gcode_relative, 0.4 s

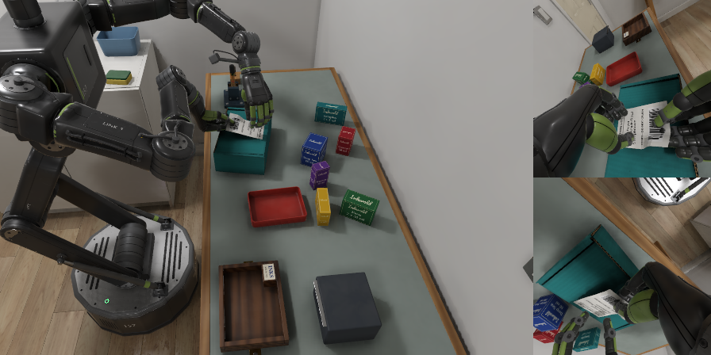R 464 8 99, 94 6 -33, -33 8 -94, 0, tips 15 40 124, 20 49 125, 4 51 125, -12 47 121, -27 49 110. L 528 0 116, -7 -6 -100, -28 96 -4, 29, tips 14 -25 125, 21 -69 125, 4 -69 125, -12 -70 122, -27 -72 109. Base. Camera 475 -893 789, 8 69 -72, 99 -11 1

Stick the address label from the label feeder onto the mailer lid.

T1 G91 G1 X-0.3 Y-0.5 Z-0.2 A0.1 B0.3 C0.1 S0.3
T2 G91 G1 X0.6 Y0.8 Z-25.5 A0.0 B0.0 C0.0 S30.0
